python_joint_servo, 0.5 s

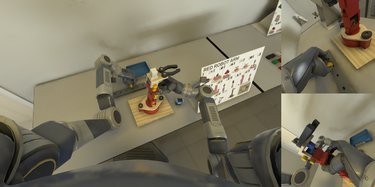R joints 78 18 -80 86 108 -76 -1, 399 -53 960, -41 91 1, 91 41 0, 42, tips 16 15 125, 24 72 126, 6 72 125, -10 43 56, -22 42 51. L joints -21 37 40 60 18 -93 -81, 520 79 784, -12 -9 -99, -31 95 -4, 10, tips 16 -34 124, 23 -59 126, 6 -59 124, -10 -43 56, -22 -42 51. Torso joints 596. Base. Head 2 61. Camera 98 2 1440, 48 2 -88, 3 -100 0
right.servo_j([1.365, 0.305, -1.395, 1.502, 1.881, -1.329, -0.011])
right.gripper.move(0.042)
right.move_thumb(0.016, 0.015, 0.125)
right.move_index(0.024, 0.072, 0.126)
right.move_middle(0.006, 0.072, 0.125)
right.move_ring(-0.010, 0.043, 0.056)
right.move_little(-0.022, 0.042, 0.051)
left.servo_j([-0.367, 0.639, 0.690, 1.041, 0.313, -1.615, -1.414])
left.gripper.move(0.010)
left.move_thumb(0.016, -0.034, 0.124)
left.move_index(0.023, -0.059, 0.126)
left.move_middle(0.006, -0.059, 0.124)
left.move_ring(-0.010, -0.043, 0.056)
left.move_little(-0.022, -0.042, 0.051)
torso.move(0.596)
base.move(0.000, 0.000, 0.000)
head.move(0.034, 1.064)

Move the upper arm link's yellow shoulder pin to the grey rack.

right.servo_j([1.363, 0.307, -1.395, 1.499, 1.877, -1.328, -0.011])
right.gripper.move(0.027)
right.move_thumb(0.017, 0.054, 0.113)
right.move_index(0.021, 0.052, 0.120)
right.move_middle(0.005, 0.054, 0.118)
right.move_ring(-0.010, 0.043, 0.055)
left.servo_j([-0.394, 0.639, 0.716, 1.050, 0.289, -1.608, -1.424])
left.gripper.move(0.000)
left.move_thumb(0.018, -0.049, 0.119)
left.move_index(0.021, -0.048, 0.122)
left.move_middle(0.006, -0.055, 0.122)
left.move_ring(-0.011, -0.043, 0.056)
left.move_little(-0.021, -0.041, 0.051)
